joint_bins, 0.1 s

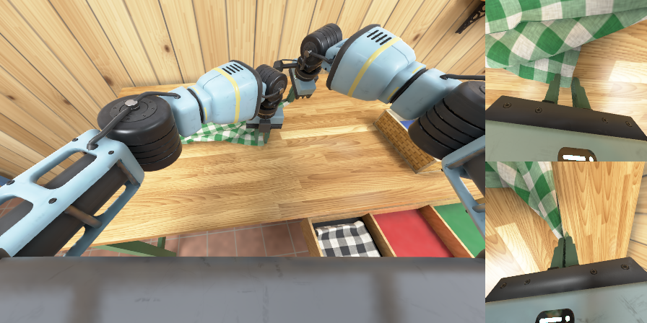R joints 118 21 -85 57 -104 73 -62, 739 -177 892, 37 6 -93, 92 15 37, 2. L joints 116 -11 -95 40 -90 84 51, 602 -66 815, -1 0 -100, -2 -100 0, 22. Torso joints 356. Base. Head 0 55. Camera 204 0 1246, 57 0 -82, 0 -100 0

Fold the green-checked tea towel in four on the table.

128 128 128 128 128 128 128 0 128 129 128 131 128 128 129 70 128 128 128 128 128 128
